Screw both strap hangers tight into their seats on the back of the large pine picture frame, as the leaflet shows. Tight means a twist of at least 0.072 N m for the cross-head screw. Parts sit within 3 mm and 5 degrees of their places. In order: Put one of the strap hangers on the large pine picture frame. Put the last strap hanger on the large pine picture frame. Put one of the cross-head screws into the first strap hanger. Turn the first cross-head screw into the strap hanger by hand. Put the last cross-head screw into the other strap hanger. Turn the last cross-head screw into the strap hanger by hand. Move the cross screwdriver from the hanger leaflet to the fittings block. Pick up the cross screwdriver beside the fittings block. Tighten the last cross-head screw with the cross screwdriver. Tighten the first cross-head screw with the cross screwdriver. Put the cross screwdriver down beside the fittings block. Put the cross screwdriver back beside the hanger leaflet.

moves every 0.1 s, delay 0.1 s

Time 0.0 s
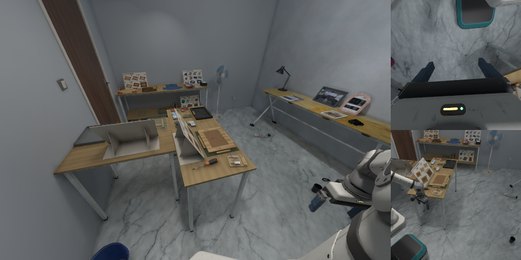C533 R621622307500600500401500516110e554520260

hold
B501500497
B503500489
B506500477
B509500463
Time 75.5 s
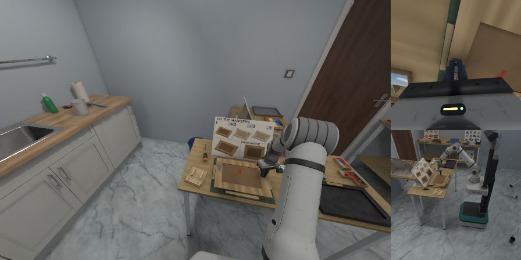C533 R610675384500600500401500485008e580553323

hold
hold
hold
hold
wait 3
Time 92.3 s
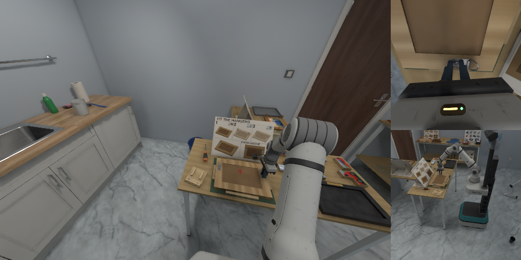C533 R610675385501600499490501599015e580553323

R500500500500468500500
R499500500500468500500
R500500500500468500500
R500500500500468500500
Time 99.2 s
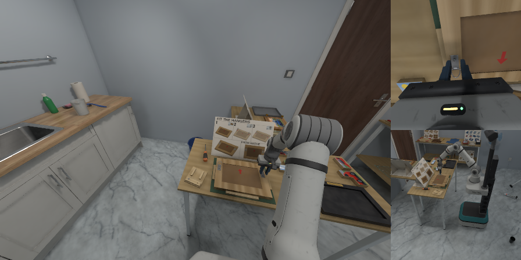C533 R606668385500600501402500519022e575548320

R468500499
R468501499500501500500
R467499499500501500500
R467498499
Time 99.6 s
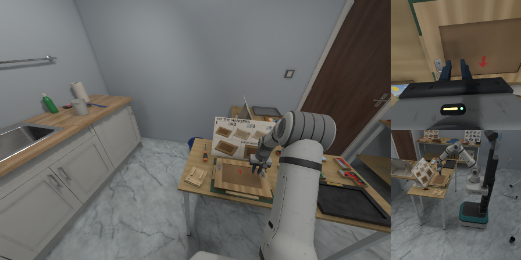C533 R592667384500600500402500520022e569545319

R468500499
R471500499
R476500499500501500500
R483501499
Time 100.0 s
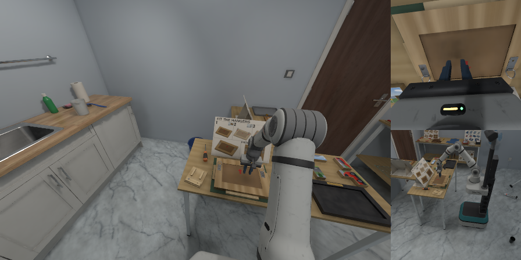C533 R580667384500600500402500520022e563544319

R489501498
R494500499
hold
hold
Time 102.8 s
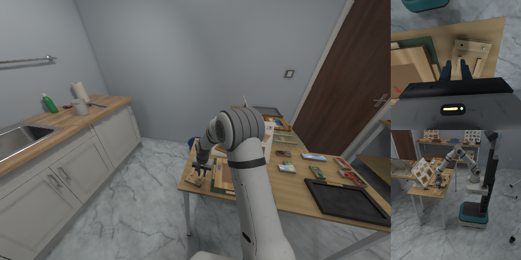C533 R507670380500600500403500523022e528544318

R467502498
R469504498
R472507498
R479512499
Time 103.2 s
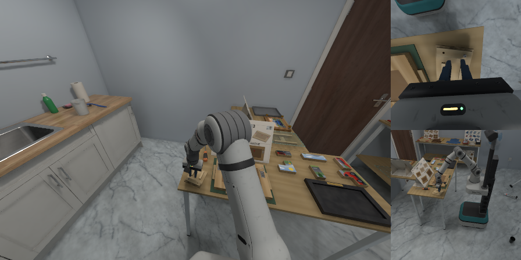C533 R496671379500600500403500523022e521546319

R486515500
R492514501
R497511500
R499506500
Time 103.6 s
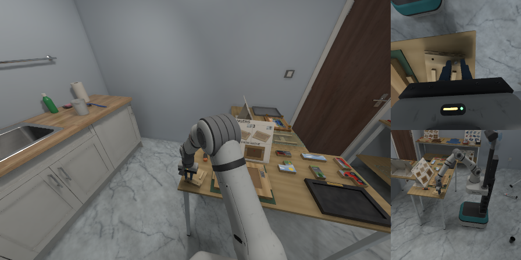C533 R492677379500600500403500523022e518550321

hold
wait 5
R501500499
R502500499
hold
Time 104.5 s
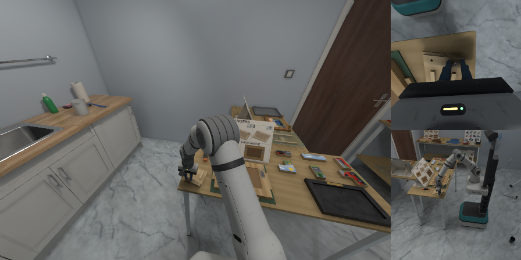C533 R492678379500600500403500523022e518550322

hold
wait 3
R500500501
R499500501500500500492
hold
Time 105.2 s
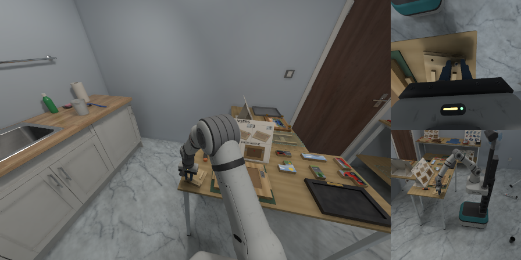C533 R492678379500600500403500523022e518550322

R500500500
R500500500500500500492
R500500500500500500494
R500500500500500500496
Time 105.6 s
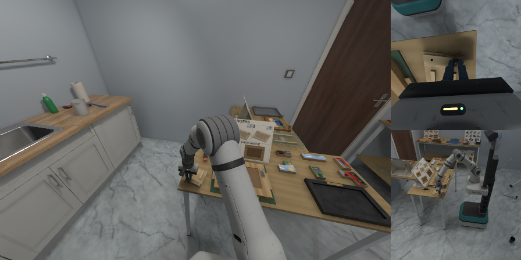C533 R492678379500600500403500523008e518550322

hold
hold
R500500500500500500497
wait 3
R500496500
R500491500
R501486500
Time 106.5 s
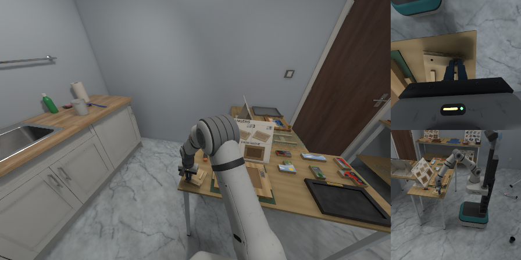C533 R492677379500600500403500523008e518550321

R503484500
R511481503
R519481506
R525486507
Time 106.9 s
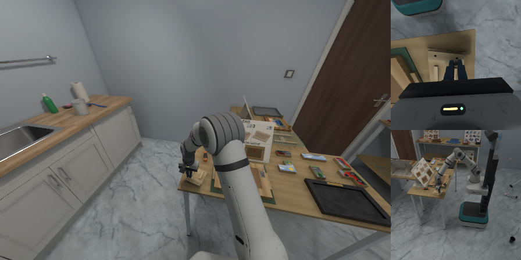C533 R495670380500600500403500523008e522546318

R526494508
R527498510500499500500
R528499511
R528500510
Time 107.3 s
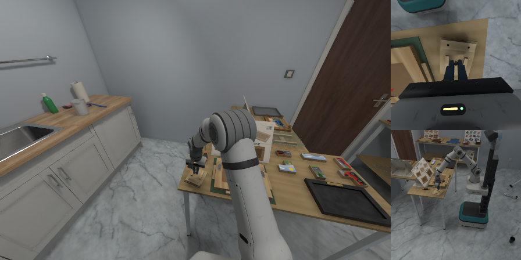C533 R506667384500600500402500522008e528545320

R528501509
R528501509500499500500
R527501509
R527500510
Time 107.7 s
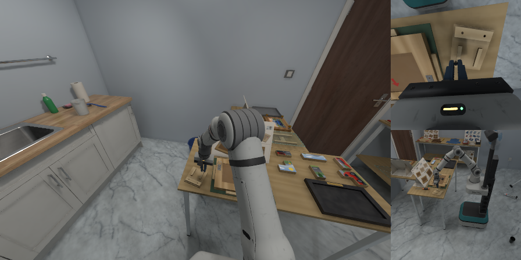C533 R518668388499600500402499521008e533546322

R527499511500499499500
R528499512
R527500511
R527500511
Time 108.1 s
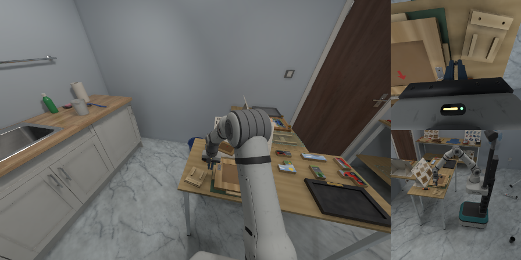C533 R530667393500600500402500520008e539547324

R527501511501499500500
R522505509
R516508507
R511508505
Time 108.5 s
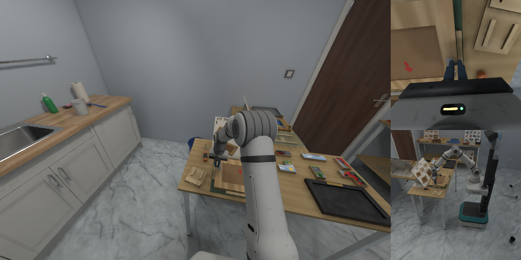C533 R539669397500600500402499519008e543550327

R508506503
R505504501
hold
hold
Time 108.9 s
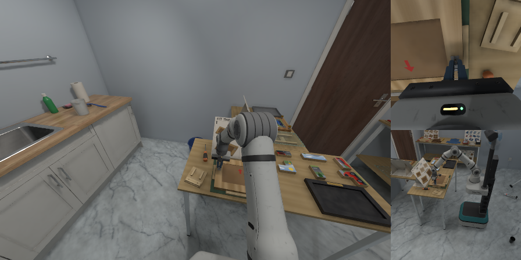C533 R542671398500600500402500520008e545551329

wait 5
R500501499
R500502499
R500503499
R500502500
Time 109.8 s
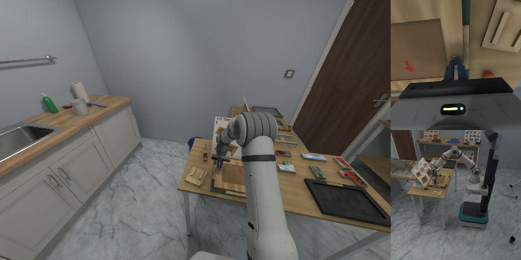C533 R542672398500600500402500520008e545551329

hold
hold
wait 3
R501500500
R501501500
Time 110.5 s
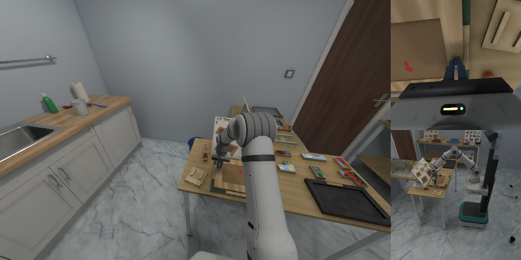C533 R542672398500600500402500520008e545551329

R500501500
R499501500
hold
R500501500
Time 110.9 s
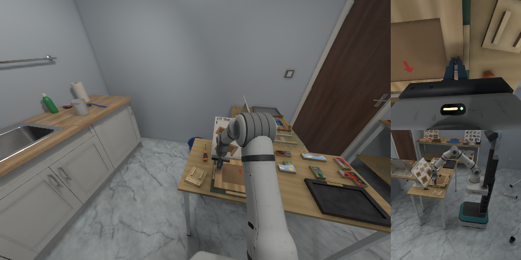C533 R542673398500600500402500520008e545552329

R500501500
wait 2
R500500499
R500501499
hold
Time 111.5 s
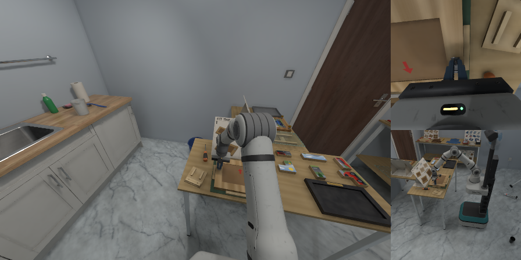C533 R542673398500600501402500520008e545552329

R500501500
R500501500
R500502500
hold
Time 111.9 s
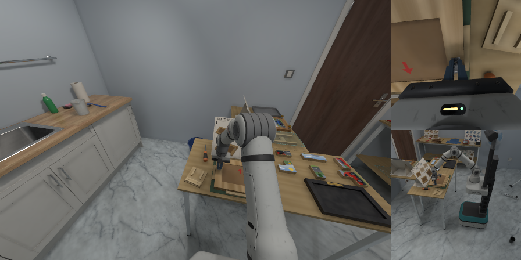C533 R542674398500600500402500520008e545552330

hold
R500500499
R500501499
R500501499
R500501499
R500501500
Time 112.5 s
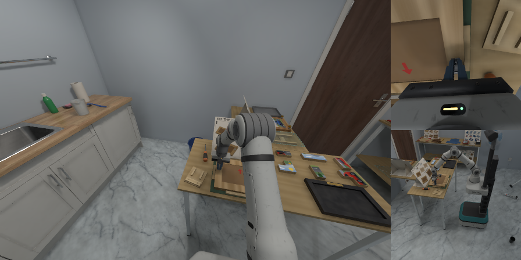C533 R542674398500600500402500520008e545552330

R500501500
R500501500
R500499500
hold
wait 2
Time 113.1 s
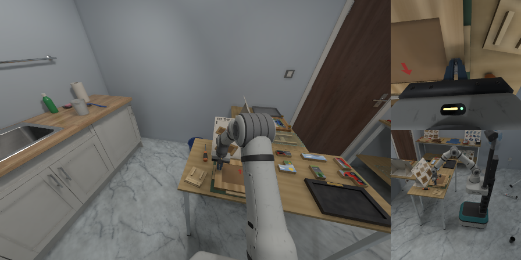C533 R542675398500600500402500520008e545552330

hold
hold
hold
hold
hold
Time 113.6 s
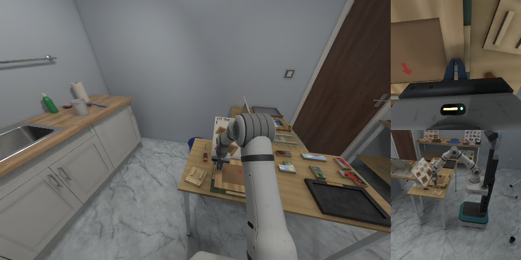C533 R542675398500600500402500520008e545552330

hold
hold
hold
hold
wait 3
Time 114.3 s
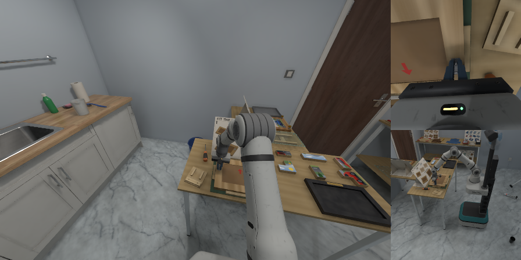C533 R542675398500600500402500520008e545552330

hold
hold
hold
hold
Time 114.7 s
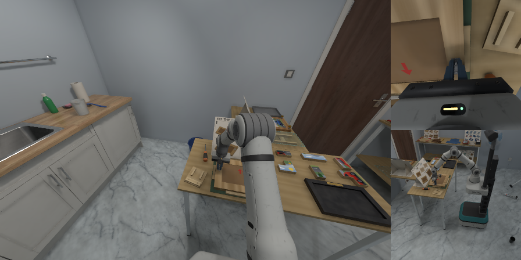C533 R542675398500600500402500520008e545552330

hold
hold
hold
R500500500500503500500
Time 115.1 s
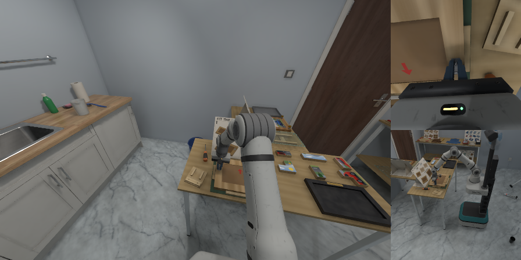C533 R542675398500600500402500520008e545552330

R500500500500508500500
R500500500500513500500
R500499500500516500500
R500499500500516500500
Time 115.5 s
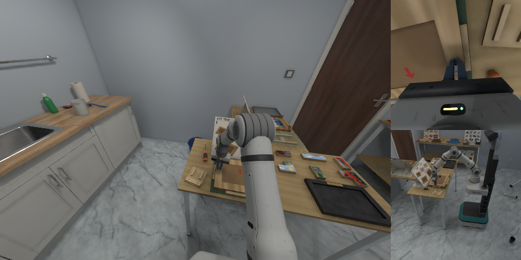C533 R542675398500600500408500538008e545552330

R500499500500516500500
R500499500500516500500
R500499500500516500500
R500499500500516500500
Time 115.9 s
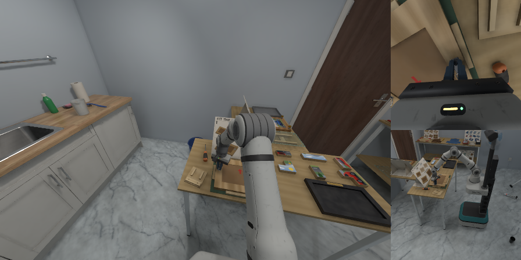C533 R542675398500600500417500556008e545552330

R500499500500516500500
R500499500500516500500
R500499500500516500500
R500499500500516500500
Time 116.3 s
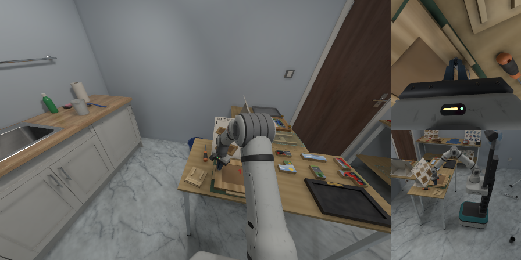C533 R542675398500600500433500574008e545553330

R500499500500516500500
R500499500500516500500
R500499500500516500500
R500499500500516500500
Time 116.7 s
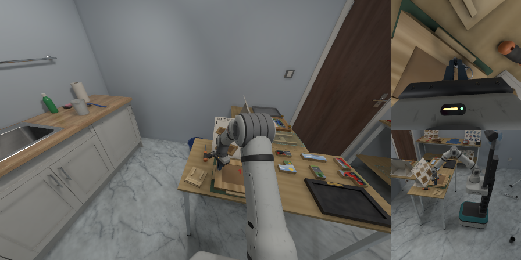C533 R542675398500600500452500588008e545553330

R500499500501515500500
R500499500501513500500
R500499500500507500500
hold
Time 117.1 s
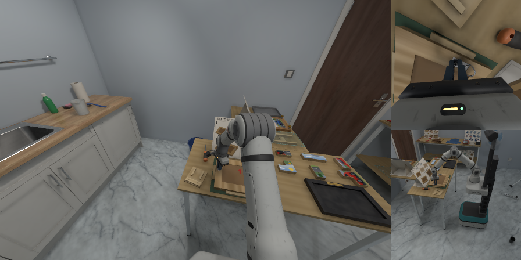C533 R542675398500600500468500595008e545552330

hold
R500499500500505500500
R500499500500517500500
R500499500500527500500
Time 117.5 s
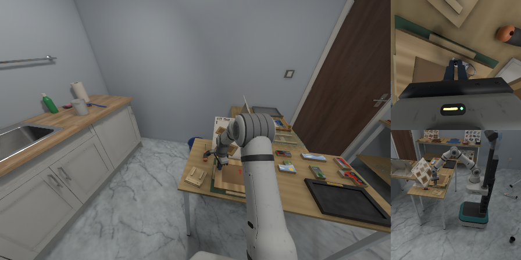C533 R542675398500600500478500597008e545553330

R500499500500531500500
R500499500500532500500
R500499500500532500500
R500499500500532500500
